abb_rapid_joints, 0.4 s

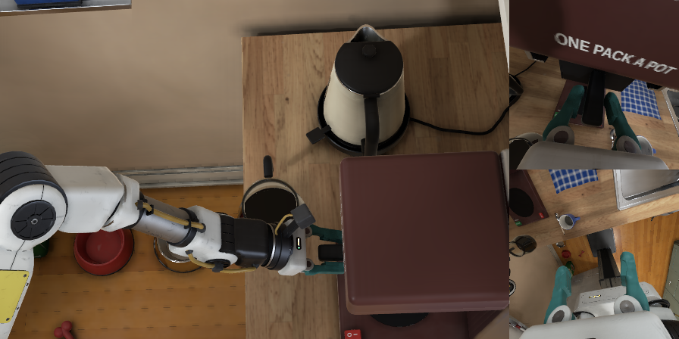R joints 21 39 73 78 143 -89 -132, 465 9 455, 0 0 -100, 0 -100 0, 72. L joints 63 48 34 113 139 29 -4, 545 380 250, 89 0 -46, 0 -100 0, 30. Torso joints 935. Camera 504 64 1439, -6 36 -93, 100 -2 -8
T_ROB_R: MoveAbsJ [21.1,39.0,72.5,78.1,143.1,-88.6,-132.1], vmax, fine, tool0;
T_ROB_R: g_MoveTo 72.0;
T_ROB_L: MoveAbsJ [63.0,47.7,33.9,113.1,139.0,28.9,-4.3], vmax, fine, tool0;
T_ROB_L: g_MoveTo 29.5;
Set_torso [935.4];

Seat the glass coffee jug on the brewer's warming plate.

T_ROB_R: MoveAbsJ [21.5,38.6,72.8,78.7,143.3,-88.4,-131.9], vmax, fine, tool0;
T_ROB_L: MoveAbsJ [64.0,48.2,34.9,113.3,139.6,28.8,-5.7], vmax, fine, tool0;
T_ROB_L: g_MoveTo 44.3;
